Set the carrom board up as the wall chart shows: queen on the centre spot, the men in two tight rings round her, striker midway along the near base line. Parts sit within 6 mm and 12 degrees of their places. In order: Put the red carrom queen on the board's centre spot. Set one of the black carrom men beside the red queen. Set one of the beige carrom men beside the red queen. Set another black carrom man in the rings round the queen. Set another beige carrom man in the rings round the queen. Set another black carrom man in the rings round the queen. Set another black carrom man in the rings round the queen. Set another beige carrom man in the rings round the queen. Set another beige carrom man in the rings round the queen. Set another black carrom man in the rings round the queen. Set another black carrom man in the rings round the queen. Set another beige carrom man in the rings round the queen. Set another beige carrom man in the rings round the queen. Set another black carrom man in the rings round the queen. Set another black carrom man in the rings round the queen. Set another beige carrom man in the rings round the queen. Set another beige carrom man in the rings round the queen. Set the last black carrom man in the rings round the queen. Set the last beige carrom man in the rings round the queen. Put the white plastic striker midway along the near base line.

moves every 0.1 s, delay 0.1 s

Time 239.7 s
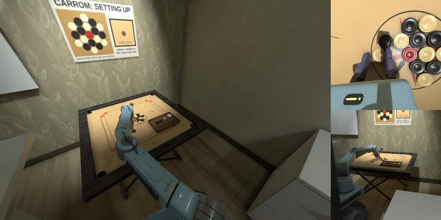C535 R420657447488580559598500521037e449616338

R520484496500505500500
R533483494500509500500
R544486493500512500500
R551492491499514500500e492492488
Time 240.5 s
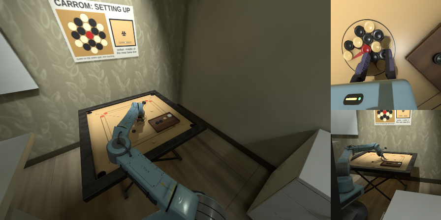C535 R453649441505580560600500491037e444609329

R553501491500515499500
R553502491500514499500
R552504491500514500500e503502505
R550506491499514500500e504505507
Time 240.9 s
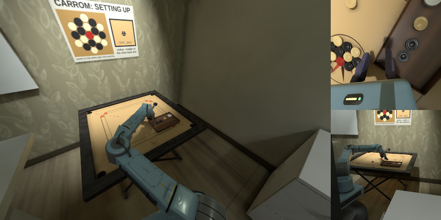C535 R476649438518580558595500470037e444609330

R538508493499510500500e503507506
R524506496500507500500e502504504
R512504498e501503502
hold
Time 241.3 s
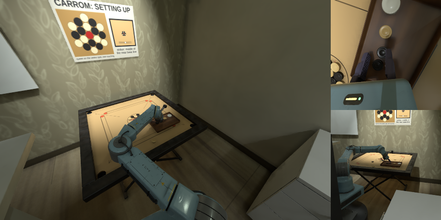C535 R491652435526580554590500457037e446610332

hold
hold
R499504500
R499508500
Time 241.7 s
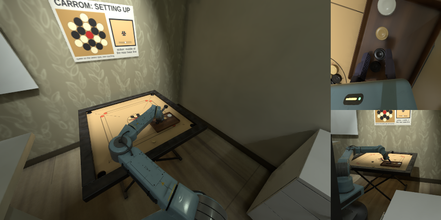C535 R491652435526580554590500457037e445611332

R500509500
R500508500
R499506500
R498503501
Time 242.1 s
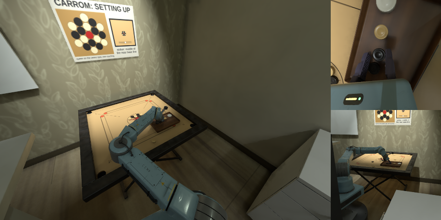C535 R491655435526580554590500457037e445613332

hold
hold
R500500500500500500490
hold
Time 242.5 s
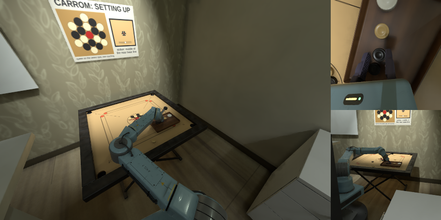C535 R490656435526580554590500457037e445613332

hold
R500500500500500500494
hold
hold
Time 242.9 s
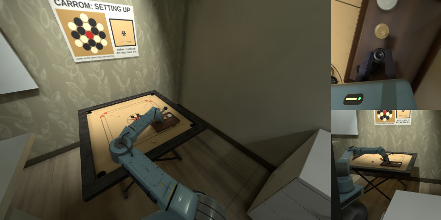C535 R490656435526580554590500457030e445613332

R500499500
R498495500
R495489500500499500500
R485485501500496500500
R474484502500493500500
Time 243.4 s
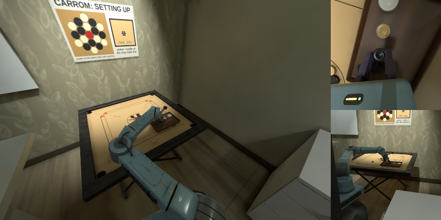C535 R489653435525580555591500458030e445610331

R462488503500491499500
R456496504500490500500
R452500504500488500500e494504492
R451500504500488500500
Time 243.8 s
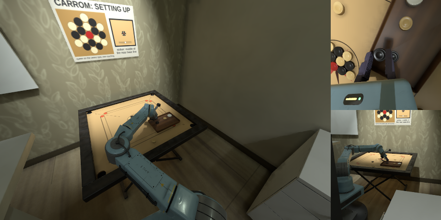C535 R472649437518580557596500471030e443609327

R451501504500488500500
R452500504500488501500
R452500504500488501500
R453501504500488500500
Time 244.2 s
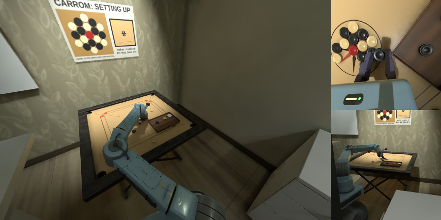C535 R451649438507580560599500489030e442609326

R454504504501489500500
R458507503501490500500
R468509502500492500500
R481508502500495501500e501508504
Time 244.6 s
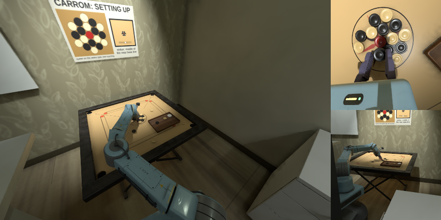C535 R432651440498580560600499504030e442612328

R492504501500497501500e500507503
Re500501501
R500499500500500500500
hold
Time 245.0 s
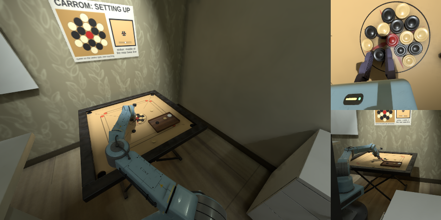C535 R429653440495580560600500508030e443613328

hold
R500504501
R501508501
R501510500
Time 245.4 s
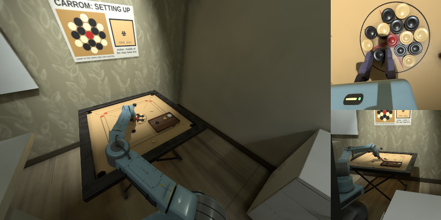C535 R429654440495580560600500508030e443614328

R500509500
R499506500
R500503500500500500515
R500501500500500500507
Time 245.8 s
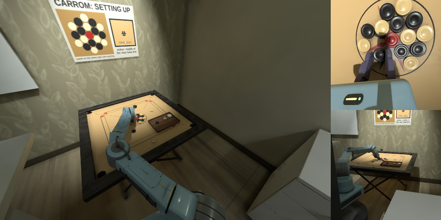C535 R429657440495580560600500508030e442616328

hold
hold
R500500498
R502500491
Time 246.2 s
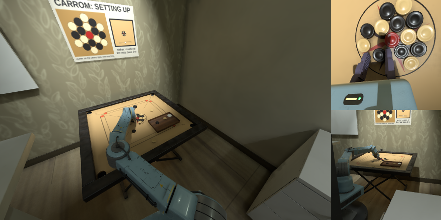C535 R429657440495580560600500508037e442616328

R502499484
R496499484
R491500489
R493501494
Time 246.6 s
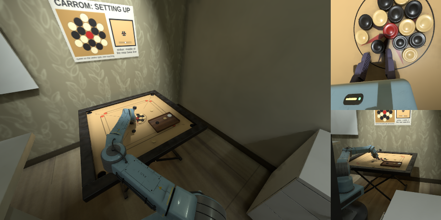C535 R428657434495580560600500508037e439615322

hold
R499500500
R499500500500500500473
R500500500
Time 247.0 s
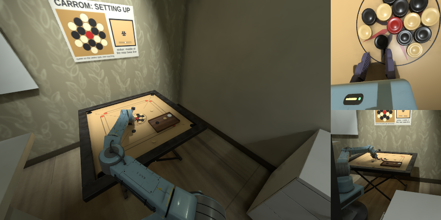C535 R427657434495580560600500508037e438615321

hold
hold
hold
hold
